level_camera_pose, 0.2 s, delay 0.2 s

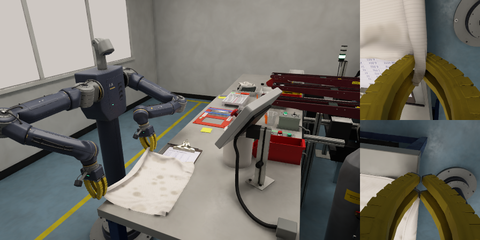R -396 761 931, 11 99 -5, -90 12 43, 2. L -196 754 1347, 22 97 -10, -88 24 42, 1. Camera 1661, -1 38 92, 100 3 0
R401690483511599495410512543002 L451689587522597490412524542001

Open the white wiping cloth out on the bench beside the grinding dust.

R394695486503600498410504543004 L444693590513599494411514543001
